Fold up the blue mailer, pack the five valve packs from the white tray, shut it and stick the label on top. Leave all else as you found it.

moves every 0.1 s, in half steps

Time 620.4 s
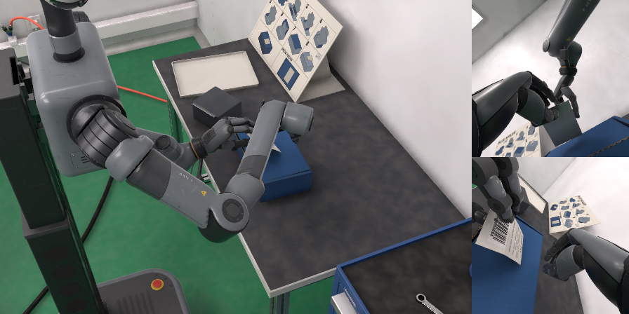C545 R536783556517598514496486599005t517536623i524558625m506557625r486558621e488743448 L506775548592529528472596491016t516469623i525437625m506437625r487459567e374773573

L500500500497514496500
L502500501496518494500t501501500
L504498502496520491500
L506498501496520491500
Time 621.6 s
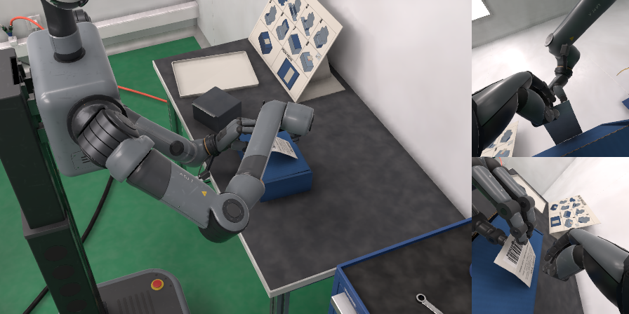C545 R537783556516598514496486599005t517536623i524558625m506557625r486558621e488743448 L514780550598521501479597492016t517469624i525437625m506437625r487459567e385772590

L488522496492500525500e465502480
L493524496492500529500e465502471
L500526500492500529500e466504460
L504526502492500525500
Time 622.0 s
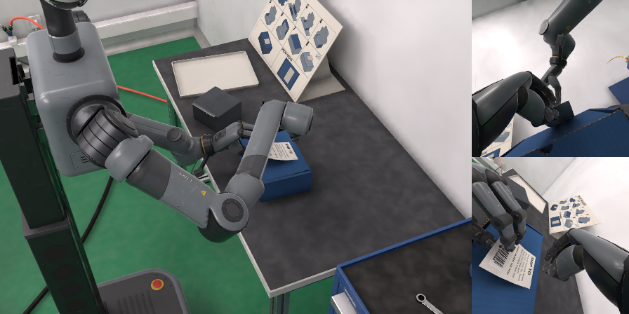C545 R536783557517598514496486599005t517536623i524558625m506557625r486558621e488743448 L512786549591541500460590486016t516469623i525437625m506437625r487459567e378773583

L503516499495500515500
hold
hold
Lt501500500
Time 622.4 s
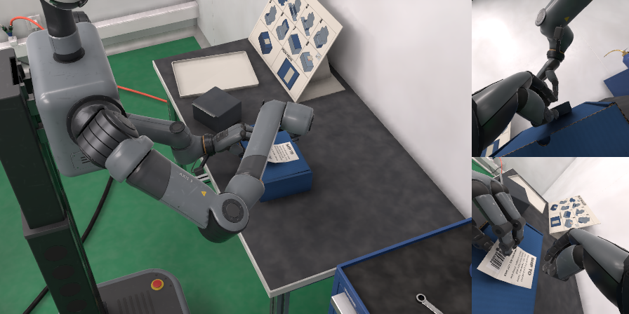C545 R536783557517598514496486599005t517536623i524558625m506557625r486558621e488743448 L513788549588547499454587484016t516469623i525437625m506437625r487459567e376773579

hold
R498502499502498505500
R494502499504496511500
R487506498507492517500
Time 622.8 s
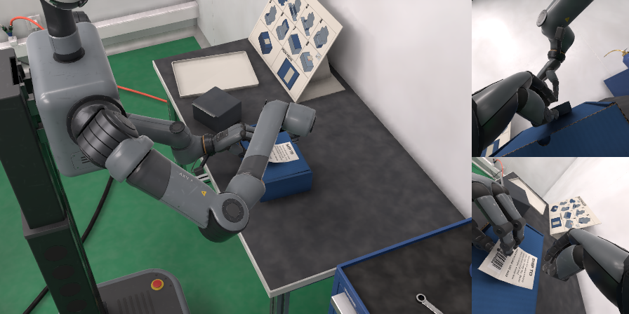C545 R536783556512598516495485599005t517536623i524558625m506557625r486558621e488742448 L513788549588547499454587484016t516469623i525437625m506437625r487459567e376773580

R481512497510490525500
R475516496512488529500
R470518494512488529500
R465520494510490525500
